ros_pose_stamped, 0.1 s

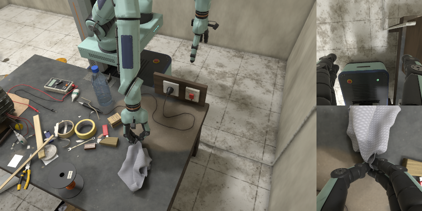R 425 -606 434, 8 -20 -98, -93 -38 0, 0, tips 0 -7 177, 15 8 179, -15 6 178. L 527 -76 596, 0 0 -100, 0 -100 0, 152, tips 0 92 177, 15 -91 178, -15 -91 178. Camera 776 -1068 1305, -30 59 -75, 91 41 -4
right_pose: {position: {x: 0.4246, y: -0.6058, z: 0.4342}, orientation: {x: 0.825, y: -0.555, z: 0.091, w: 0.058}}
right_gripper: {position: 0.0000}
right_thumb: {thumb_x: 0.0000, thumb_y: -0.0069, thumb_z: 0.1770}
right_index: {index_x: 0.0152, index_y: 0.0080, index_z: 0.1795}
right_middle: {middle_x: -0.0152, middle_y: 0.0057, middle_z: 0.1777}
left_pose: {position: {x: 0.5267, y: -0.0756, z: 0.5960}, orientation: {x: -1.000, y: 0.000, z: 0.000, w: 0.000}}
left_gripper: {position: 0.1523}
left_thumb: {thumb_x: 0.0000, thumb_y: 0.0920, thumb_z: 0.1766}
left_index: {index_x: 0.0152, index_y: -0.0906, index_z: 0.1780}
left_middle: {middle_x: -0.0152, middle_y: -0.0906, middle_z: 0.1780}

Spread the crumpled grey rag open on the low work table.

right_pose: {position: {x: 0.4247, y: -0.6044, z: 0.4335}, orientation: {x: 0.825, y: -0.555, z: 0.085, w: 0.056}}
right_thumb: {thumb_x: 0.0000, thumb_y: 0.0240, thumb_z: 0.1581}
right_index: {index_x: 0.0152, index_y: -0.0181, index_z: 0.1650}
right_middle: {middle_x: -0.0152, middle_y: -0.0169, middle_z: 0.1658}
